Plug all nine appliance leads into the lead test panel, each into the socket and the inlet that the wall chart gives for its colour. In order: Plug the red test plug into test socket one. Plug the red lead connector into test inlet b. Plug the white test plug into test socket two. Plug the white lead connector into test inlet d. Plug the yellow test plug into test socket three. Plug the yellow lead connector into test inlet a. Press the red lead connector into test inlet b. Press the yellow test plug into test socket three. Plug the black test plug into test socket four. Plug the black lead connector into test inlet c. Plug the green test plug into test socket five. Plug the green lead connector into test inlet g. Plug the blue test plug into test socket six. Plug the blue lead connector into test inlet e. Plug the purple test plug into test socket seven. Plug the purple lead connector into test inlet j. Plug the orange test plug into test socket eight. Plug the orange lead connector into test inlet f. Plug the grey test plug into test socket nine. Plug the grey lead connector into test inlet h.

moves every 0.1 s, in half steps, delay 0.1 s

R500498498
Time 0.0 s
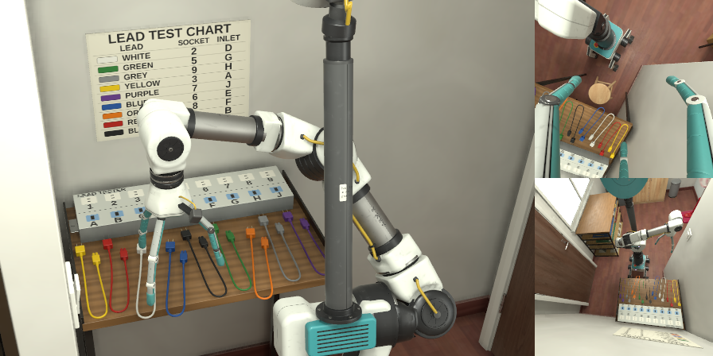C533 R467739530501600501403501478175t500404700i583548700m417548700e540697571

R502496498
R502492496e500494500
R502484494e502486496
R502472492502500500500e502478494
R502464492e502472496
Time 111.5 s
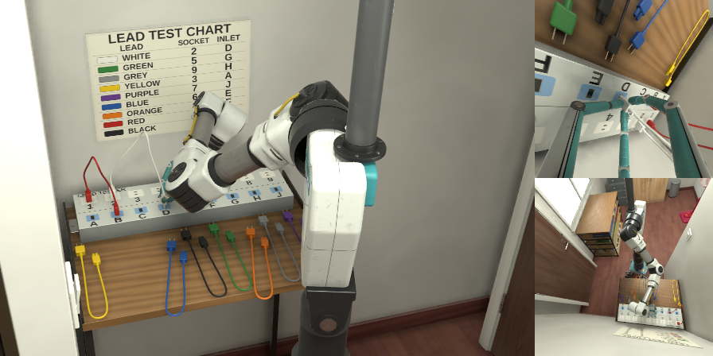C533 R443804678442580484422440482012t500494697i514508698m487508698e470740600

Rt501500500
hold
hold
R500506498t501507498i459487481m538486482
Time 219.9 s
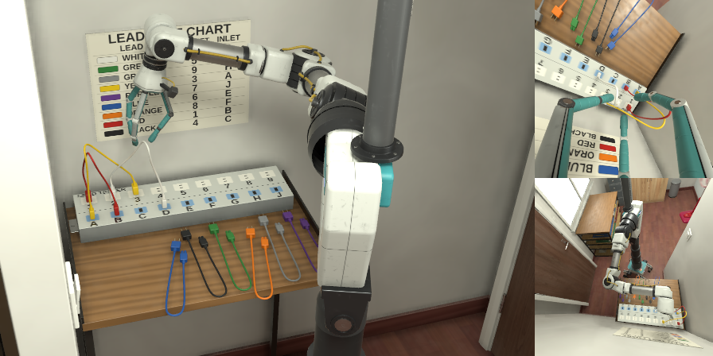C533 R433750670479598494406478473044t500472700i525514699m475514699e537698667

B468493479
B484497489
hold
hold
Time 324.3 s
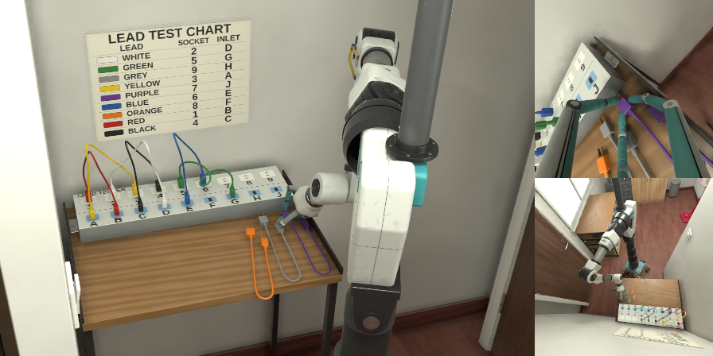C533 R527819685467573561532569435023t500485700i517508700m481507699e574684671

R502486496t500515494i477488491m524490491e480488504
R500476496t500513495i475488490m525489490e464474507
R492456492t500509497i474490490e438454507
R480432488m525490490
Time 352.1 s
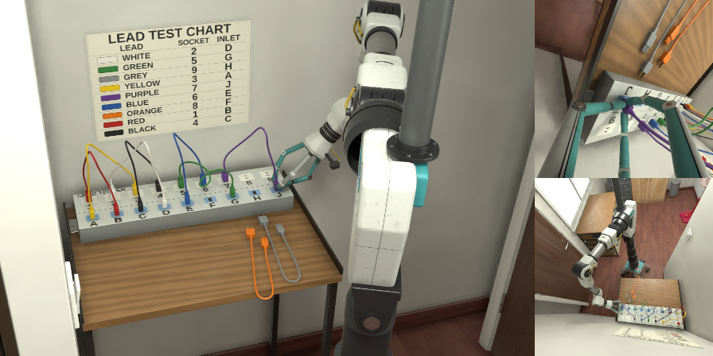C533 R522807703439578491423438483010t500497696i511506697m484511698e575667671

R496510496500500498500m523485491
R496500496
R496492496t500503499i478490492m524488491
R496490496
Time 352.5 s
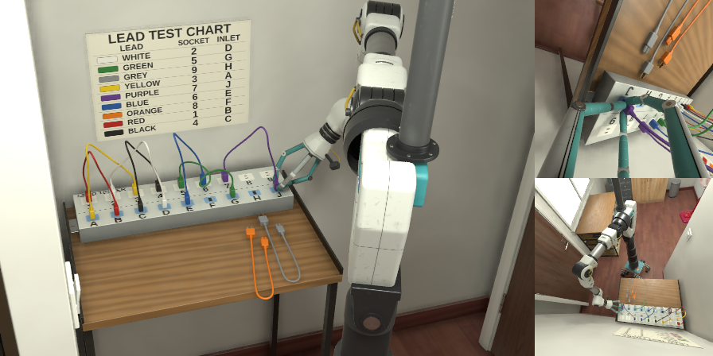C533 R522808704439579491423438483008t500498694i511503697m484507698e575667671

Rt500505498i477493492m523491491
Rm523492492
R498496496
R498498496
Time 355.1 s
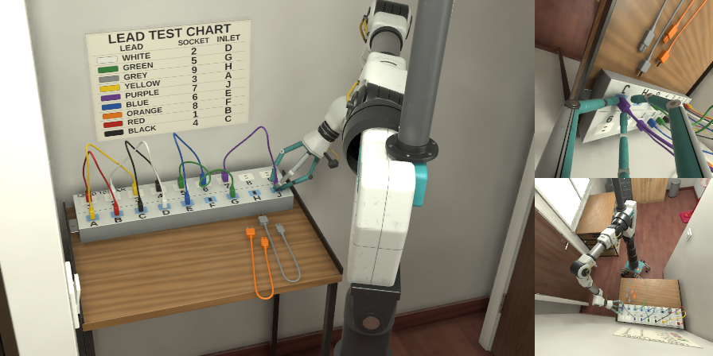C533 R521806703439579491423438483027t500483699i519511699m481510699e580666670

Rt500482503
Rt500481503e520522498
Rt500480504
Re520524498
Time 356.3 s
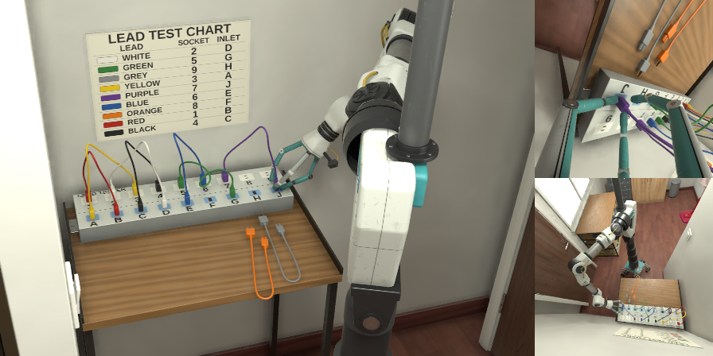C533 R520806703438578491424438483029t500481698i519511699m481510699e593672667

Re518524496
R508508500t500477504e516524498
R508504500e514520496
R512500500e512512496
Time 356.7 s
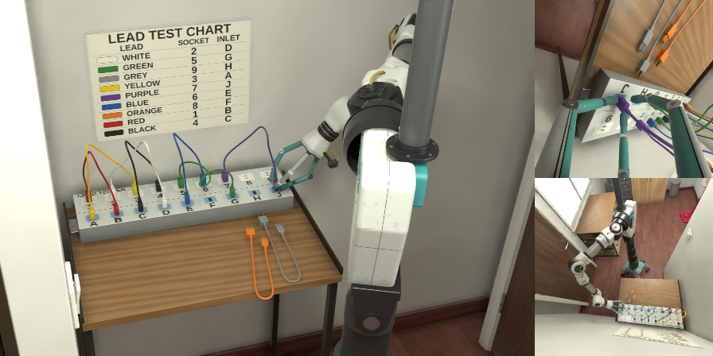C533 R520806703438578491424438483029t500481698i519511699m481510699e597674666

R518490500
R524480499
R530468501
R534458497502498498500t500487502
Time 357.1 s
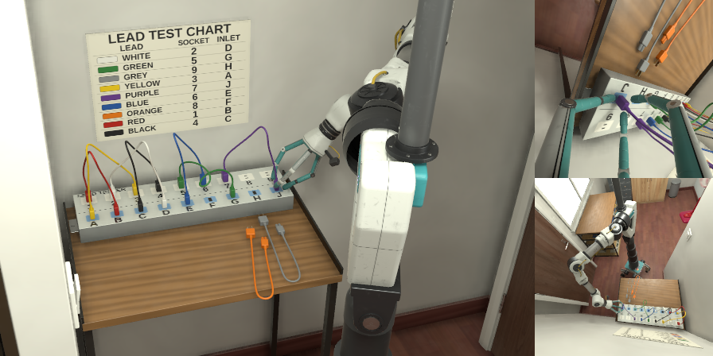C533 R522804703439579491423438483035t500472701i519511699m481510699e601674665

R540450479512490494500t500495501
R539448455526480487500t500509499
R538458431538468481500t500516497
R532470419547462475500t500515497
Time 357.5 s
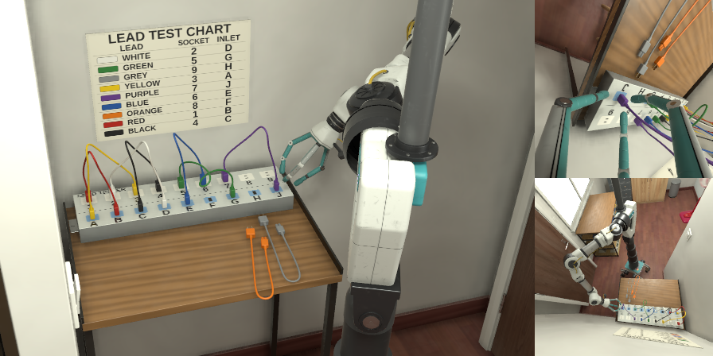C533 R528798702442581493422442476041t500463702i519511699m481510699e607667661

R520484418551458473500
R508492422551458473500
R494498426551456473500t500501500
R484502426551456473500
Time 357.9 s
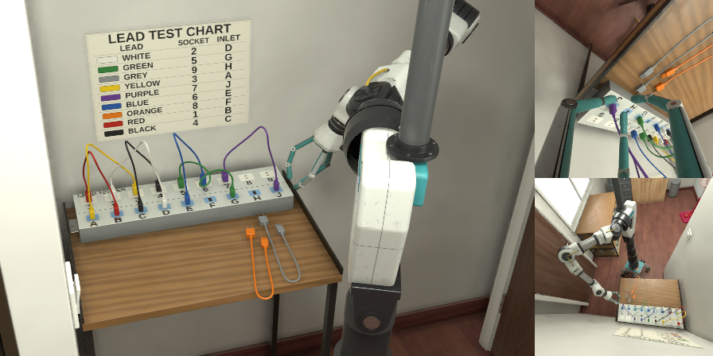C533 R534795690454589506424464445031t500477699i519511699m481510699e613657656

R472506429551456473500
R466506429553456473500
R462510433553458473500
R461512437553458473500
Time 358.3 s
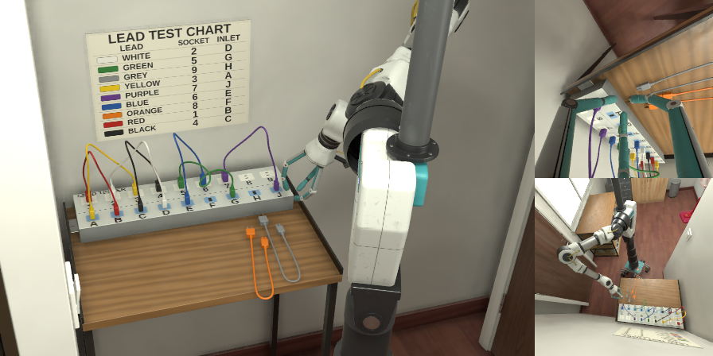C533 R531796679464591522438495421031t500478699i519511699m481510699e605653659

R459514439553458473500
R459516441553458473500
R459516445553458473500
R459518451553458473500
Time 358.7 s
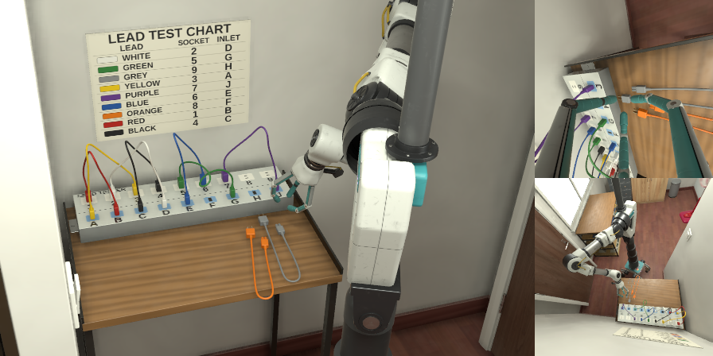C533 R525798671470586541461529412031t500478699i519511699m481510699e590660667

R461524459553458473500
R463530463553458473500
R465534465553458475500
R465538467553458475500
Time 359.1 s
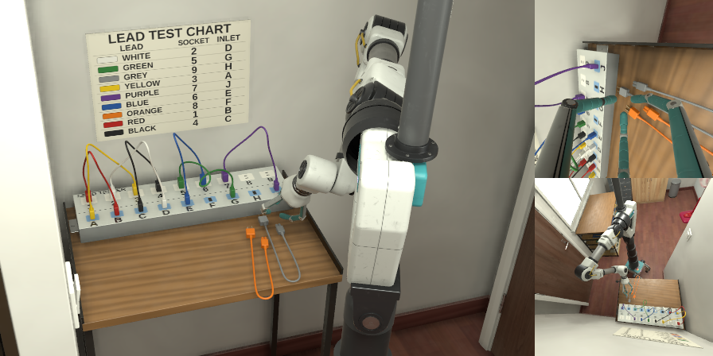C533 R518801665469575558489558419031t500478699i519511699m481510699e577680671

R467536471549462477500
R469536475544466479500
R474528483534474483500
R480524488526480487500
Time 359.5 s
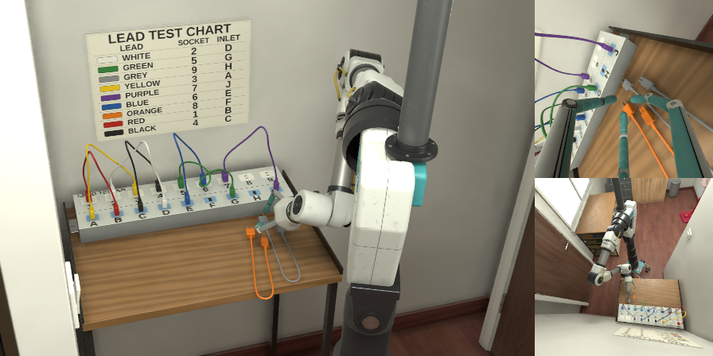C533 R512806661464561570515578439031t500478699i519511699m481510699e566700669

Re478528491
R496506496
R500500498504498500500
R500498498502500500500
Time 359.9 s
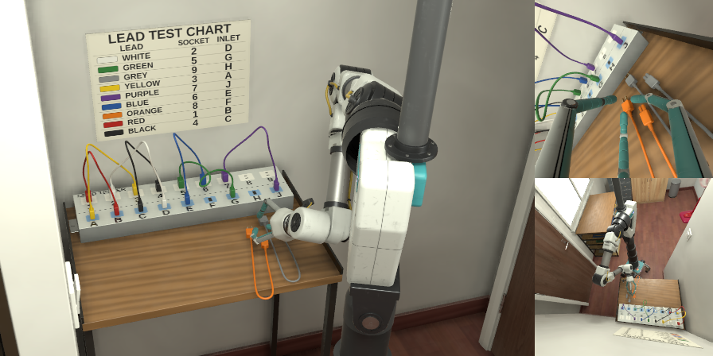C533 R509809660461555573524583450031t500478699i519511699m481510699e562707667

hold
hold
R486500502500498500500t500495500i504502500m495503500
R472506507
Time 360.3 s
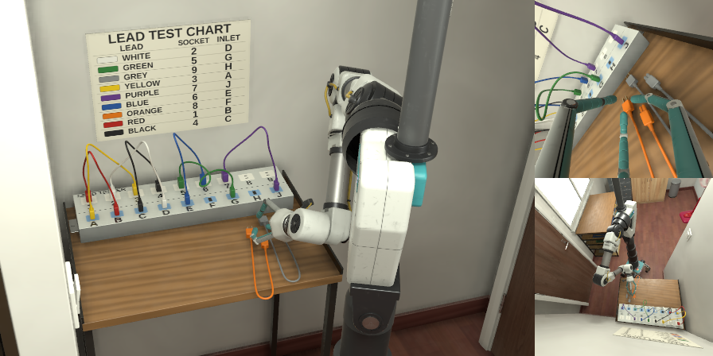C533 R509809660461555574524584451031t500478699i519511699m481510699e561708666

R460516515500496500500
R460526517
R470532517
R484534512
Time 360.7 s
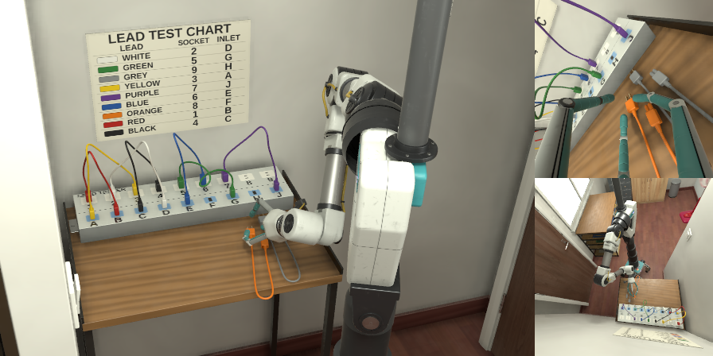C533 R504812662460555573525584451040t500473699i523513699m477513699e560709666

R494528508
R502522504
hold
R504504500
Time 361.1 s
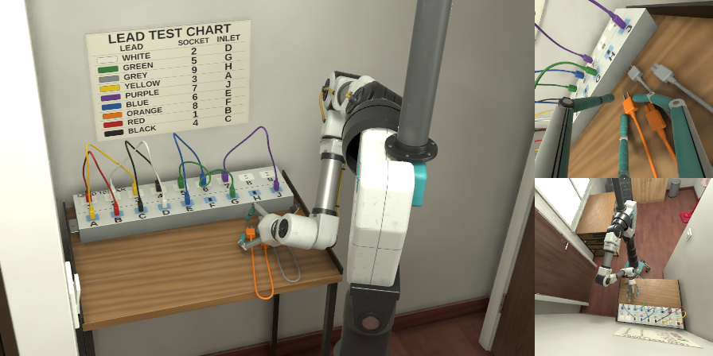C533 R501817664459555573525584451041t500473699i523513699m476513699e558711665

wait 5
R502498498
hold
hold
R500500500t500505500i495498500m504498500
R498500504t500511500i491495500m509495500
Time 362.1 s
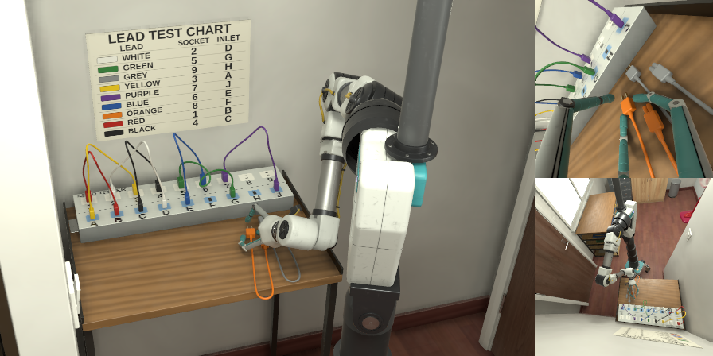C533 R502818664459555573525584451040t500473699i522513699m477513699e558712665

Rt500512500i490494500m510495500e494492502
Rt500500499i499499499m501500499
R502494498t500501498i491496496m508497497
R502492498t500508496i483492493m517492494
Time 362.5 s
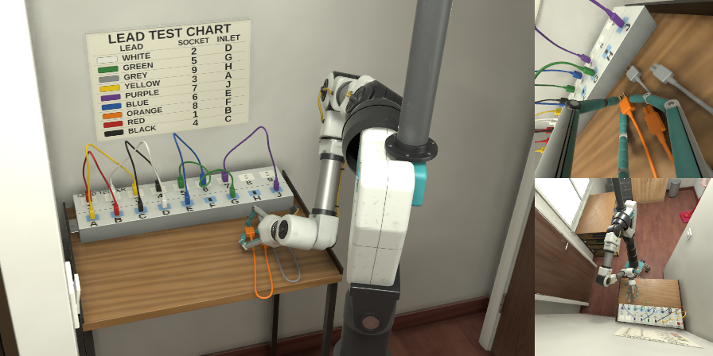C533 R501818665459555573525584451027t500482699i518509700m481510699e557711665

R504482496t500515495i477489491m522488492
R502468494m522490491
R496442488t500505498
R488416484
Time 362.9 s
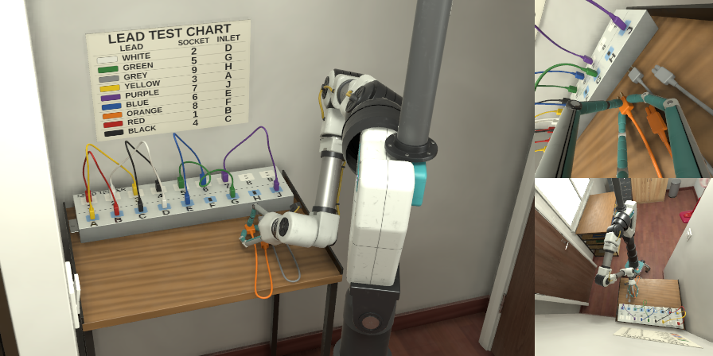C533 R502815664460555573525583451016t500491695i516504698m483506698e558710665

R478400481m521493492
R470394479
R462400479500504504500
R454404479496508508500i477495491
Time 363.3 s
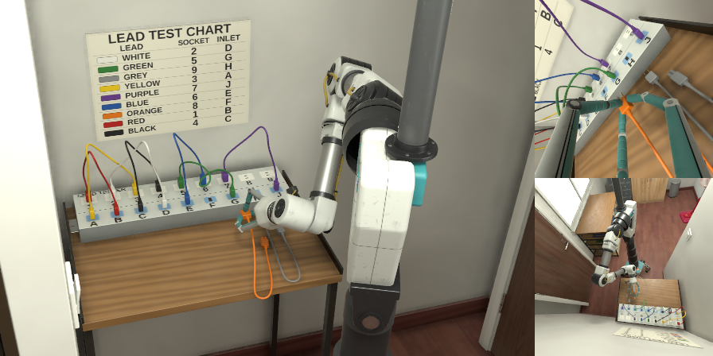C533 R498800661460555573525583451016t500491695i516503698m483506698e561703668

R450408479494512514500
R446408481492516516500
R444410485492520520500
R442412491491522522500
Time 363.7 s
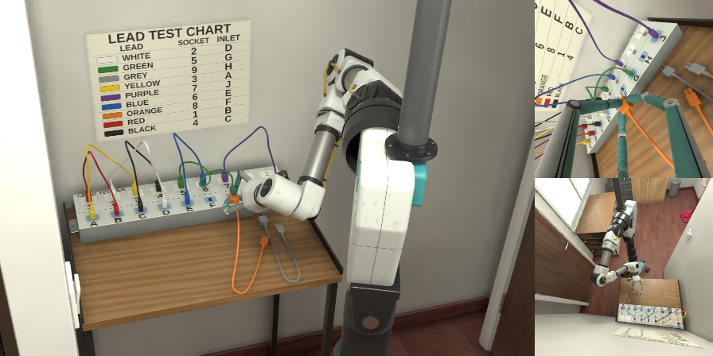C533 R490785658461555574516583446016t500491695i516503698m483506698e560699669

R440412495489524526500
R440410501489528530500
R444408511487532532500
R448408521485534536500i477496492m521494493
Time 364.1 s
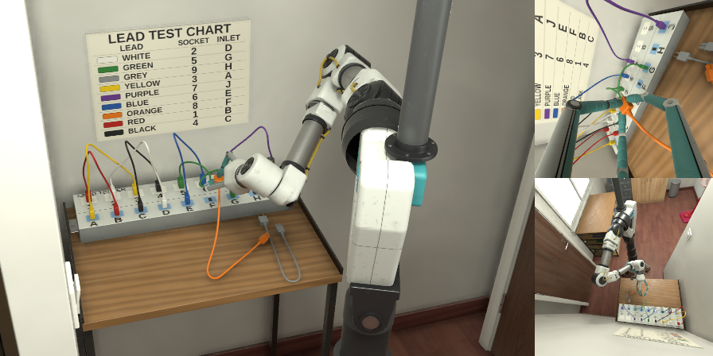C533 R480771658464555575495580440016t500491695i516503698m483506698e558697669

R459406533483538540500
R471408545483540544500
R485414556483540546500
R496422566483540548500
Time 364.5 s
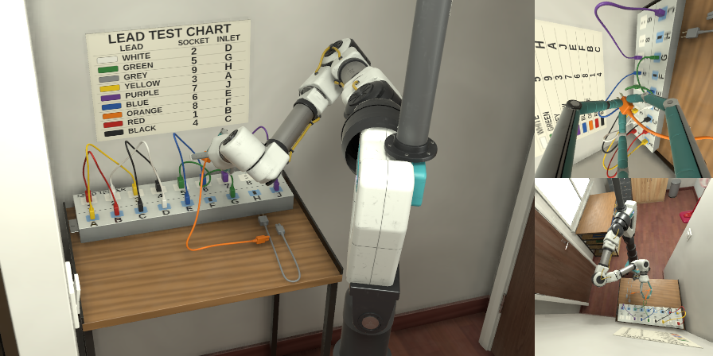C533 R473756664468555577464569437016t500491695i516503698m483507698e557693670

R508432576481540548500m521493492
R520438584479538548500i476496491
R530446589473534549500i476497491
R538452593467528549500e624404487
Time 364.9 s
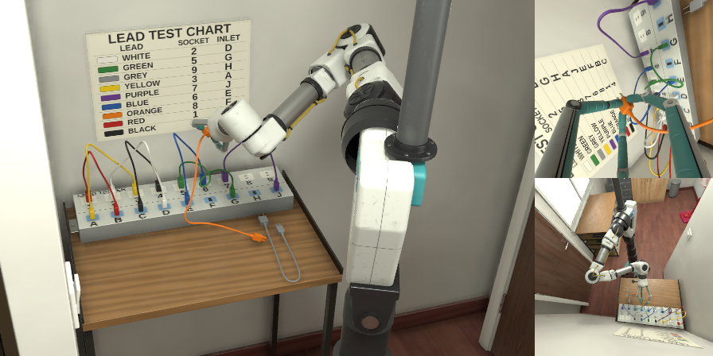C533 R474746678470555578434547441016t500491695i516503698m483507698e565684671

R548464593461522547500
R556474593457520545500
R562486591453516541500m522493492
R566494591451514539500t500503499
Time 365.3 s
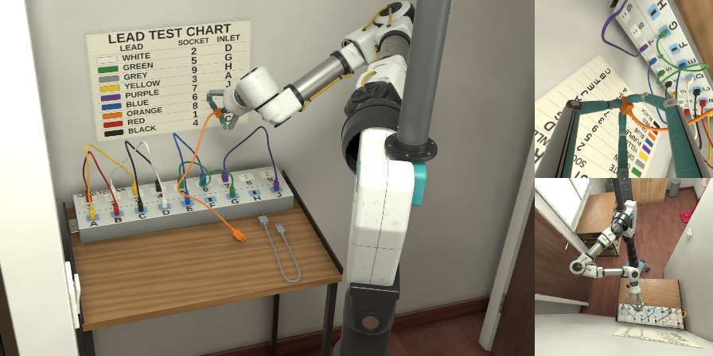C533 R481741693465563569418515445016t500491695i516503698m483507698e586668669

R566506589447512537500e621446441
R566518587445510533500i475498491e597462448
R564534583441508529500
R558544577441504525500
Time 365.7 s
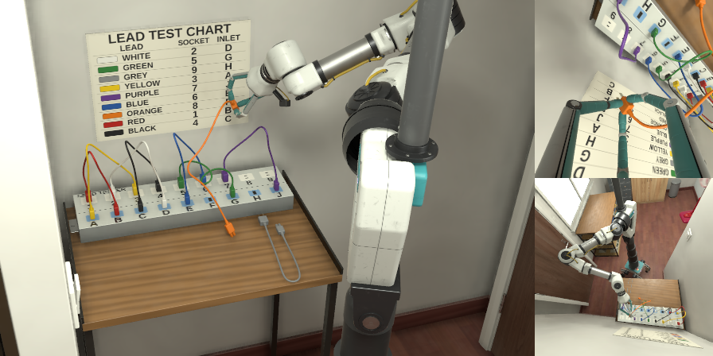C533 R491744707456574551414483452016t500491695i516503698m483507698e606658660

R546548565446504521500
R533548551456502515500e466460507
R527552539462502511500e460492519
R525568533462498507500e465538529
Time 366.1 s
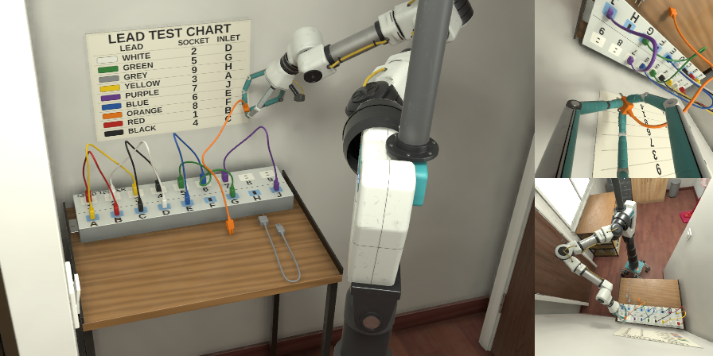C533 R498753717449581528416461462016t500491695i516504698m483507698e609651657

R521586530462494505500e467580537
R512600518466488503500i475498491
R500604506470484503500m522494492
R492602496478482501500
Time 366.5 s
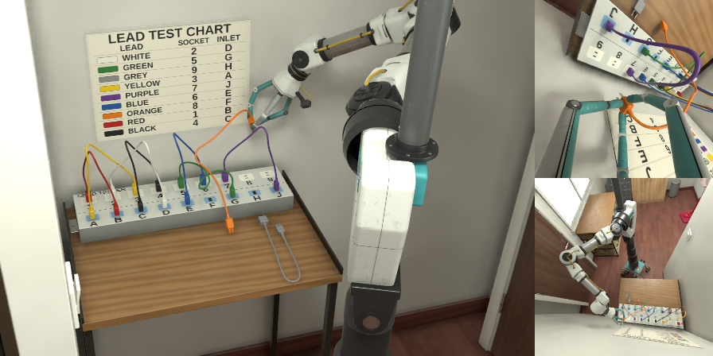C533 R502768721446584510419451468016t500491695i516504698m483506698e604659661

R488600490484486498500
R488600488492490498500
R490598488
R494588490m523494492
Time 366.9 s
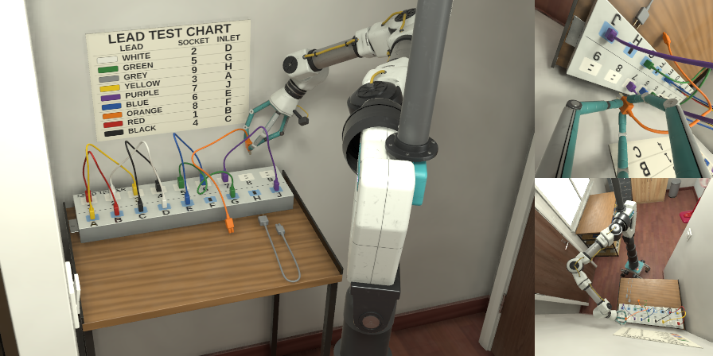C533 R500785720446584498421448467016t500492695i515504698m483507698e595671667

R498572492
R500554494t500502500
R500538494
R500522496i474498491
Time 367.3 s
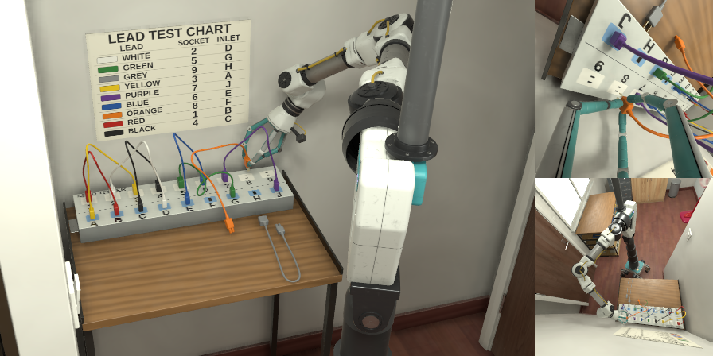C533 R499798719446584497422448466016t500491695i515504698m483507698e587676669

hold
hold
hold
hold
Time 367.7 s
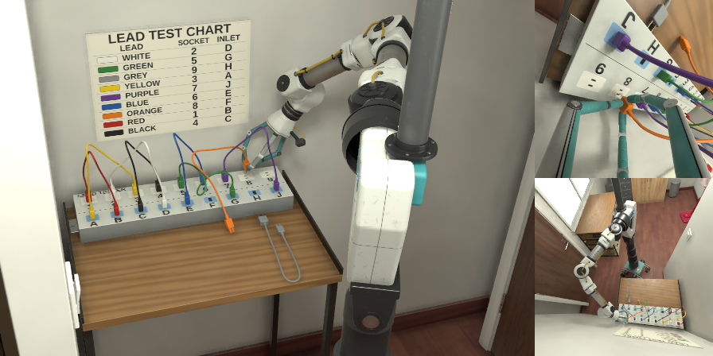C533 R499800719446584498421448466016t500492695i515504698m483507698e585677669

R504502492494504506500
R504510492490508512500
R504510492492508512500
R502506494
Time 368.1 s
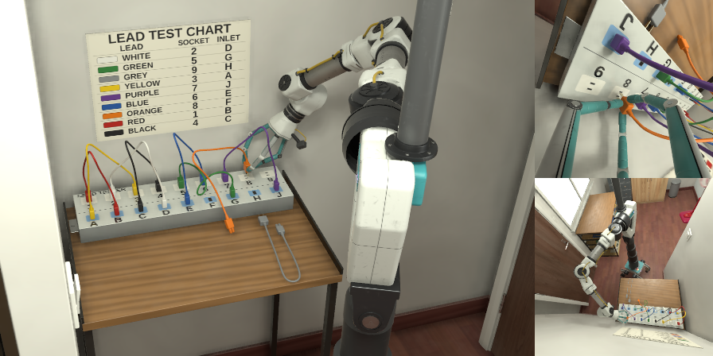C533 R499802719443582496423444470016t500492695i515504698m483507698e584678670

R502502494
R502500494
R500502496
R500504496m524495491
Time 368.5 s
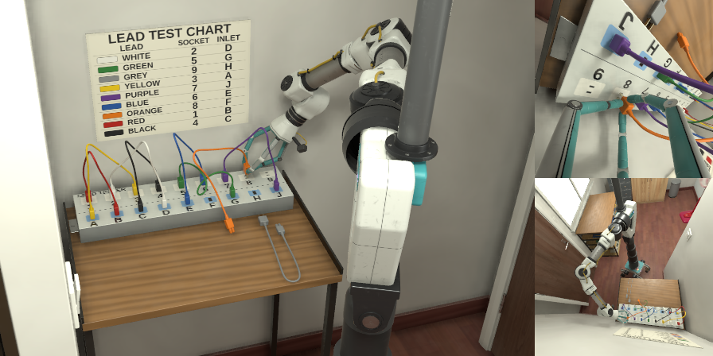C533 R499803719441580497423442471016t500492695i515504698m483507698e584679670

R500506496i475497491
R502508496
R502506496m524493491
Rt500499501m525491491
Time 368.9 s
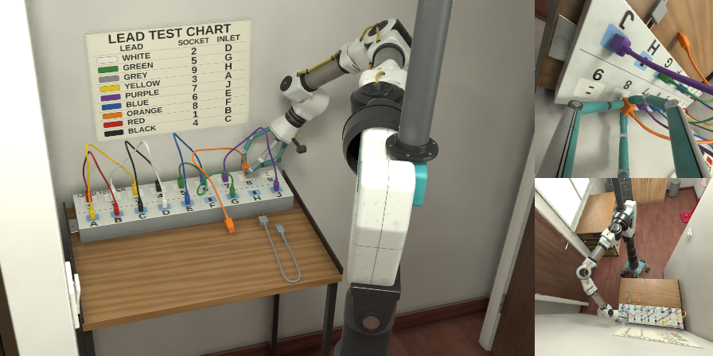C533 R499804719440580496424442471016t500494695i515507698m483510698e582680670

Ri476494491
hold
hold
R504496496
R504488496
